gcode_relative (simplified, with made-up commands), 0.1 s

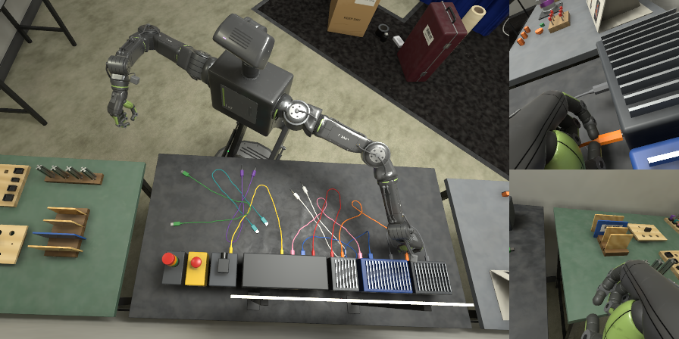R 358 -347 232, 4 38 -93, 100 -7 1, 4, tips 17 33 106, 18 61 108, 6 44 74, -10 40 66, -21 39 59. L 177 876 44, 22 18 -96, 63 -78 0, 0, tips 17 -37 107, 21 -53 108, 7 -45 63, -10 -43 56, -22 -42 51. Base. Camera 677 361 1258, -37 -16 -92, -51 86 6

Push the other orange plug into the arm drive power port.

T1 G91 G1 X-0.4 Y-0.3 Z0.0
T2 G91 G1 X0.4 Y0.5 Z0.4 A1.2 B-1.4 C0.1 S0.0
M100 (base) -0.1 0.0 0.0
